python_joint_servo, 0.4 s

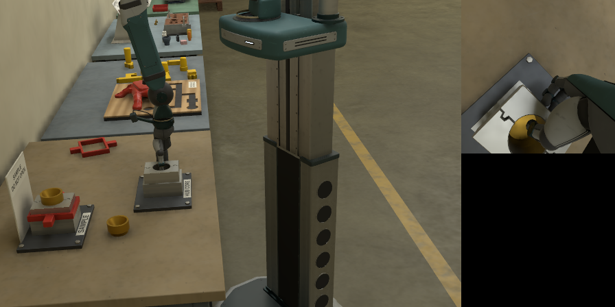R joints 20 76 117 -13 95, 367 -78 73, 26 54 -80, -34 -72 -60, 16, tips 18 45 120, 23 74 96, 5 77 101. Torso joints 980. Base. Camera 984 1389 831, -46 -79 -41, -85 52 -4
arm.servo_j([0.350, 1.320, 2.042, -0.222, 1.661])
arm.gripper.move(0.016)
arm.move_thumb(0.018, 0.045, 0.120)
arm.move_index(0.023, 0.074, 0.096)
arm.move_middle(0.005, 0.077, 0.101)
torso.move(0.980)
base.move(0.000, 0.000, 0.000)

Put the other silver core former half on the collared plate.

arm.servo_j([0.339, 1.308, 2.052, -0.220, 1.672])
arm.gripper.move(0.015)
arm.move_thumb(0.018, 0.044, 0.120)
arm.move_middle(0.005, 0.076, 0.102)
